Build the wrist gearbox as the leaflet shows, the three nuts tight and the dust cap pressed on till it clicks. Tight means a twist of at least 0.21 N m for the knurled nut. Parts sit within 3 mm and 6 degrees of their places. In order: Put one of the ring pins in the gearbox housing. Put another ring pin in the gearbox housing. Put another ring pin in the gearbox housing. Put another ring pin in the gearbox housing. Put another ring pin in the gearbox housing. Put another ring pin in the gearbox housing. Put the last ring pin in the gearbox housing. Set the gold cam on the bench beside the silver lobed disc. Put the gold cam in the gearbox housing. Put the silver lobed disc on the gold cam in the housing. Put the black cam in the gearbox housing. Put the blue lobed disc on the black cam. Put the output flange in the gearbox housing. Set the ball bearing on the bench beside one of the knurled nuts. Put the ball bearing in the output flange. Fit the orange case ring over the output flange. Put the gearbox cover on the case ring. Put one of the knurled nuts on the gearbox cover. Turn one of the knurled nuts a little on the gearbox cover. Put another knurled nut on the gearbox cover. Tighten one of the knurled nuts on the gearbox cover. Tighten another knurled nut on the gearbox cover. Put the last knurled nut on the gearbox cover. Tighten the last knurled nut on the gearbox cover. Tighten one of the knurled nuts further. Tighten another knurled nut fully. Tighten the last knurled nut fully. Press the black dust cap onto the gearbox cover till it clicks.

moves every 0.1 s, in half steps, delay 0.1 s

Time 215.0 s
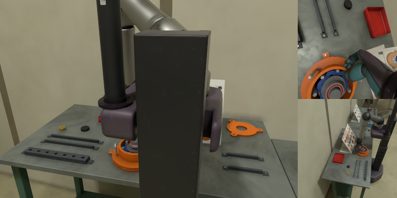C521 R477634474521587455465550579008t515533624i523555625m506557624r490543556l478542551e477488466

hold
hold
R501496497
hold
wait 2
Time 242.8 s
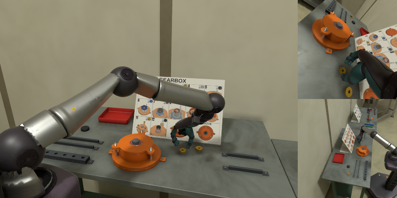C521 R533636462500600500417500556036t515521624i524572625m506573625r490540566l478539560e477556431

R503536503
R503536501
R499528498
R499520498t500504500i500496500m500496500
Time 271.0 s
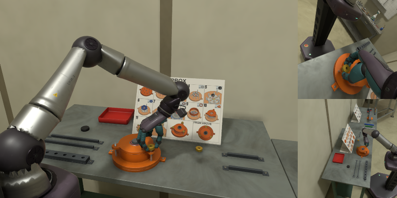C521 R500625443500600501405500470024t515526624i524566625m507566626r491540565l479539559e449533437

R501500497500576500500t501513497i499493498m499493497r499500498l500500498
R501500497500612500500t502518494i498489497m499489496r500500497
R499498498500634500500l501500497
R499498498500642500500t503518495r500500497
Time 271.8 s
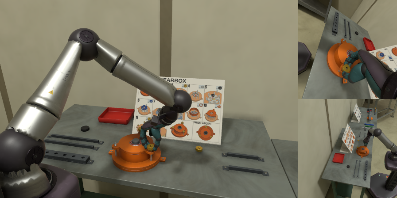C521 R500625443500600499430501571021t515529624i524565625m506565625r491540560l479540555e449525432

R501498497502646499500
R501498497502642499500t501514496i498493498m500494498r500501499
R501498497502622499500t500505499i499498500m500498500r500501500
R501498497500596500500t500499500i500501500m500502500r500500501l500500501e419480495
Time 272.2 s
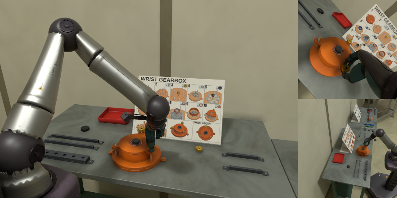C521 R500625443500600500515500599021t516528624i524564625m506564625r491540558l479540553e432516429

R501498497500560500500t500497500i500503500m500504500
Ri500503500
hold
hold
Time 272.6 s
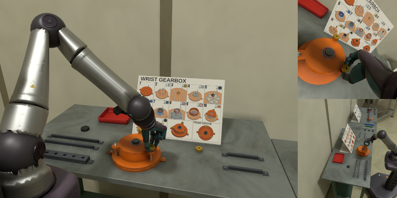C521 R500625443500600500548500588028t515525624i524567625m506568625r491540559l479540554e425515429

Ri500501500m500501500r500500502l500500502
Rt500499500i500502500m500502500
Rr499501504
R497498499r499501504l500500502
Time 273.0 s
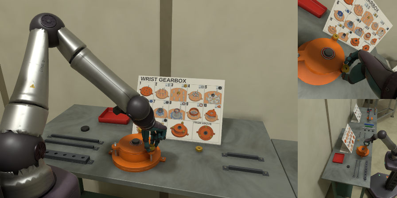C521 R500625443500600500548500588030t515524624i524569625m506570625r491540562l479539556e425515428

R497498499500488500500
R497498499500466500500r500500502l500500502
R499500498500432500500r500500502l500500502
R501500497500398500500
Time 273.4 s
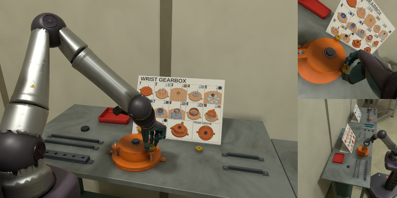C521 R499625443500600500538500592031t515524624i524570625m506570625r490540565l478539558e426515428

R501500497500374500500e596536513
R500498496501360502500l501500501
R500498496501354502500
R500498496501354502500
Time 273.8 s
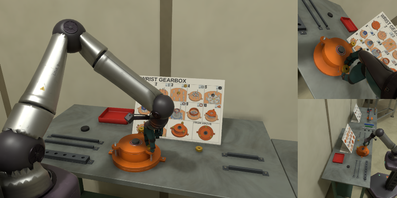C521 R499625443501600499469501595031t515524624i524570625m506570625r490541566l479539559e440520430

R500500496501354502500
R500500496501354502500
R500500496499354503500
R499498498499354503500
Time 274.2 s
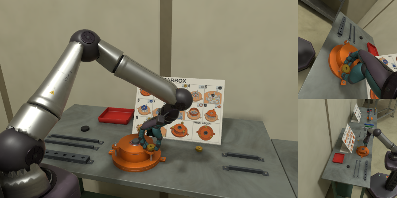C521 R499625443501600501405501531031t515524624i524570625m506570625r490541566l479539560e451529434

R499498498498366501500t500504500i500495500m501495500
R500498500498388501500
R498498501498434501500t500504500i500495500
R500498500498492501500t500499500i500495500m499500500
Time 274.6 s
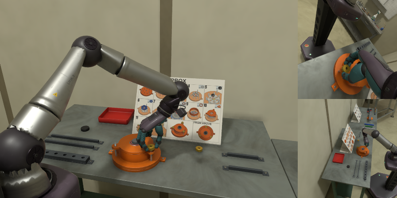C521 R499625443500600500406500466025t516526624i524565625m507566625r490541566l479539560e449533437

R499500498500550500500t499500500i499499500m500499500
R501500497500596500500t499508498i499496499m500496499r500500499l500500499
R499500498500626500500t501516496i498493497m500492497r500500497l500500497
R499498498500640500500t502520494i499490497m499491496
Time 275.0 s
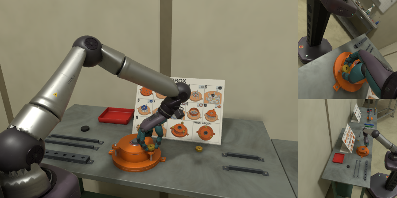C521 R499625443500600500400500507022t514527624i524564625m507565625r490541565l479539558e451531435

R499498498502644499500r500500497l501500497
R499498498502646499500t503519495m500491497r500500497l501501498
R499498498502646499500m500491497l501501498e452454480
R499498498502646499500i498490497r500500497l500500498
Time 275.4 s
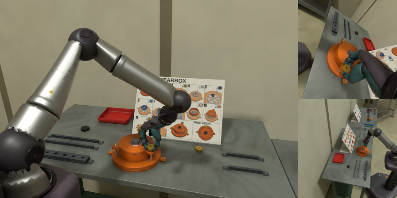C521 R499625443501600500438501578021t514528624i525564625m506564625r490540561l479540555e447524431

R499498498502646499500
R499498498502646499500r500501497l500500498e402458487
R499498498502632499500t501510498i499495499m500496499r500500499l500501499
R498498496500610500500t500501500i500501500m500501500r500500501l500500501
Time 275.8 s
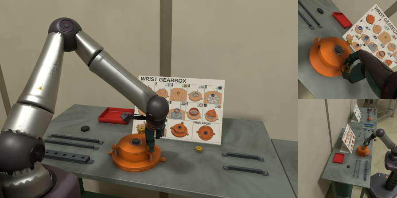C521 R499625443500600500515500599021t514527624i525563625m506564625r490541559l479540553e433517429

Rt500498500i500503500m500502500
R498498496500508500500t501496500i500505500m500504500
R501498497499450498500r500500501
R502498499499402498500t500498500i500502500e577524511
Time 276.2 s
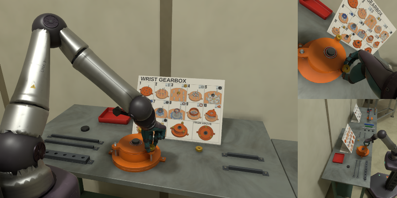C521 R499625443500600500537500593028t514524624i525567625m506568625r490540560l478540554e427515428

R502500499500374500500i500502500r500500501l501500501
R501500497501360502500m500501500r500500502l501499502
R500500496501354502500t500501500i499501500r500500503l500499504
R499498494501352502500r500500503
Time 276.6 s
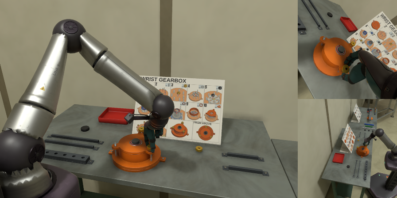C521 R500625443501600500460501592031t514523624i524570625m506569625r490540563l479539557e443522431

R498498495501352502500l500500502
R498500496499352503500r500500502l500500501
R500500496499352503500
R499500498499352503500l500500501
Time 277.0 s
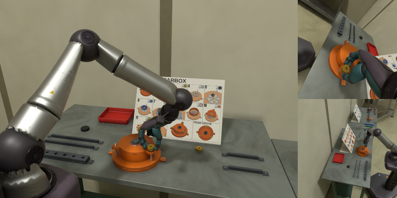C521 R499625443501600501405501531030t515524624i524570625m506569625r490540565l478539559e451529434

R501498497499366503500t500505500i500495500m500495500
R500498500498388501500
R500498500498434501500t500505500i500495500m500495500
R499498498498490501500t500499500i500495500m500499500
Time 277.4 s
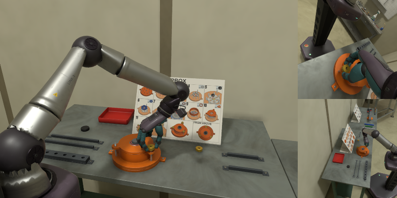C521 R500625443500600501405500470024t515527625i524566626m506566626r490540566l478539559e450533437

R499498498500548500500t500505499i500498499m500498499
R498500496500596500500t501513496i499495498m500495497r500500498l501501498
R499500498500626500500t502517495i499495498m500493497r500500497
R499498498500640500500i499494499l501500497
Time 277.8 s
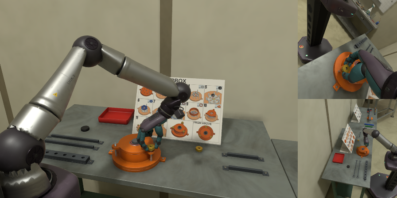C521 R499625443500600500400500496022t514527624i524564625m506565625r490540565l479539558e450532436

R499498498500646500500t503517495i499493498m500492497r500500497l500500498e486464478
R499498498502648499500t503519494i498491497m499491497r500500497l500500498
R499498498502648499500t503520494l500500498
R499498498502646499500r500500497l501501498
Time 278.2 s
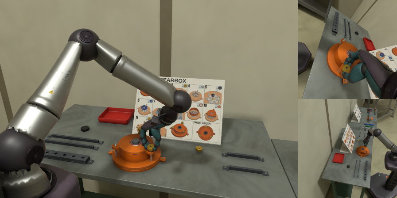C521 R500625443501600499438501578021t515528624i524564625m506564625r490540561l479540555e447525432

R499498498502646499500l500501498
R499498498502646499500e403458489
R499498498502634499500t501510498i499496499m500496499
R499498498502612499500t500501500i500501500m500501500r500500501l500499501
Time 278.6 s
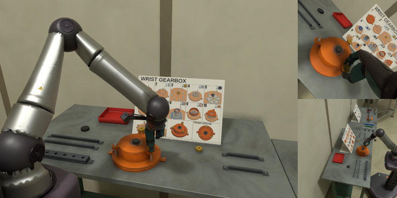C521 R499625443500600500506500600021t515528624i523564625m506564625r491540559l479541553e438519430

R499498498500566500500t500498500i500502500m500502500
R499498498500508500500t500497500i500504500m500504500
R501498497499450498500
R501498497499402498500e575524510
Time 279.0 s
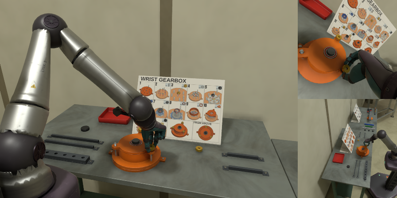C521 R499625443500600500537500593027t514525624i523567625m506567625r491540560l478540554e427516429

R501500497500374500500m500501500r500500502l501500502
R500500496500360500500
R500500496501354502500r500500502l500500502
R499498494501352502500l500500501
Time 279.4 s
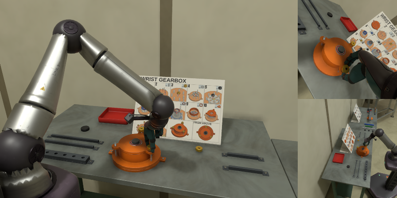C521 R500625443502600500470501595030t515524624i523569625m506569625r491540562l479540556e440520430

R498500495499352503500r500500501
R498500496499352503500i500501500r500500502l500500501
R498500496499352503500m501501500l500500502
R501498497499352503500r500500502
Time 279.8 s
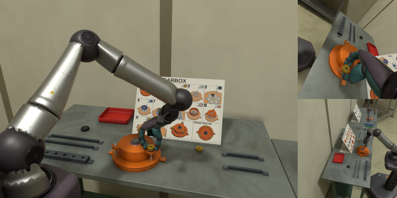C521 R499625443501600500405501531030t515524624i523569625m506569625r491540564l479539557e451529434

R501498497499366503500t500506500i500496500m500496500r499500502l500500502
R500498500499388503500
R499498498498422501500m500495500
R497498499500456500500t500499500i500496500m501500500r500500501
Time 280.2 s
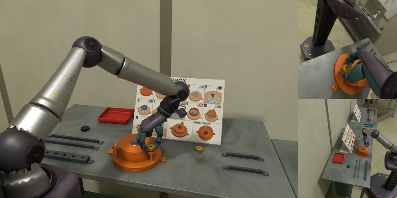C521 R500625443500600501405500469024t515527625i524566625m506566625r490540565l478539559e450533437

Rt500505499i500499500m500499500
Rt500513497i499496499m500495498r500500498l501500498
Rt501520494i499494498m499492497r500500497
R499500498t501516495i499495498m500494497l501500497
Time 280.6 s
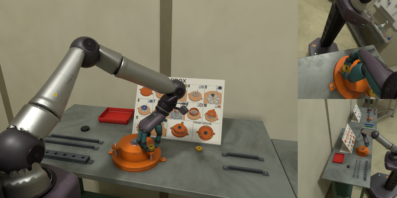C521 R500625443500600501410500457023t515527625i523565625m506566625r490540565l479539558e448533438

R499498498500504500500t500516496i500494499m500493498r500500497
R499498498500524500500t500517495i499493498m500492497r500500497l501500498
R499498498500550500500t501519494i499492498m500491497l500500498
R498500496500586500500t501520494r500500497l500500498
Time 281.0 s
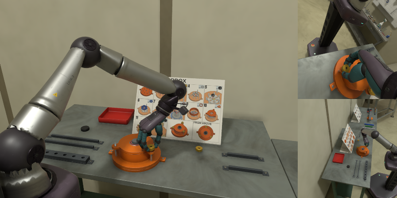C521 R500625443500600500407500464021t515528624i524565625m506565625r490540561l479540556e448533438

R497500499500614500500l500500498
R497498499500634500500t503521493i499492497m499490496r500501497l500501498
R497498499500644500500l500501498
R497498499502646499500e478462479
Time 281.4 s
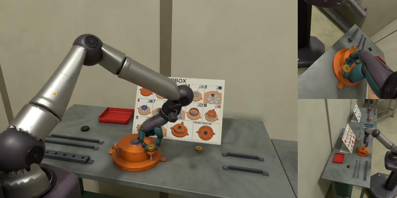C521 R500625443501600500407501536021t514529624i524564625m506565625r490540558l478540553e451529434

R497498499502648499500i498492498m500491497r500501499l500501498
R498498501502646499500
R498498501502648499500
R500498500502646499500r500501499
